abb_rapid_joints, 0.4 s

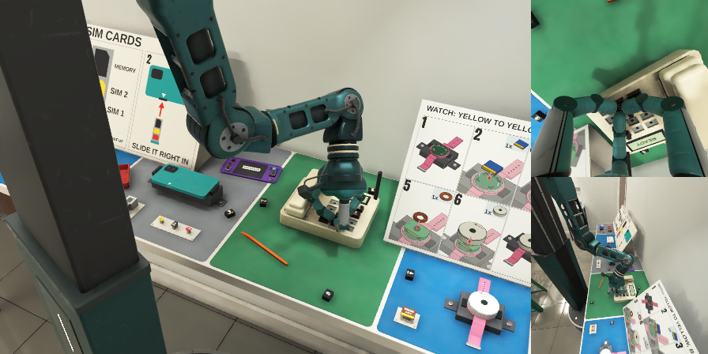R joints 11 6 82 -35 -107 -65, 358 -115 42, 0 0 -100, 65 76 0, 9, tips 0 -13 136, 11 6 136, -11 6 136. Torso joints 841. Base. Camera -268 -554 734, 55 57 -61, 72 -69 0
MoveAbsJ [10.9,5.9,81.5,-35.4,-106.6,-64.5], vmax, fine, tool0;
g_MoveTo 8.9;
Set_thumb [0.0,-12.9,135.8];
Set_index [11.1,6.4,135.9];
Set_middle [-10.8,6.3,136.3];
Set_torso [840.9];
Set_base [0.0,0.0,0.0];

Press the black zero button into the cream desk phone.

MoveAbsJ [10.8,6.2,79.7,-35.1,-105.4,-63.6], vmax, fine, tool0;
g_MoveTo 0.0;
Set_thumb [0.0,-7.1,132.5];
Set_index [3.0,1.8,130.4];
Set_middle [-2.4,1.4,130.5];
Set_base [0.1,0.0,0.0];
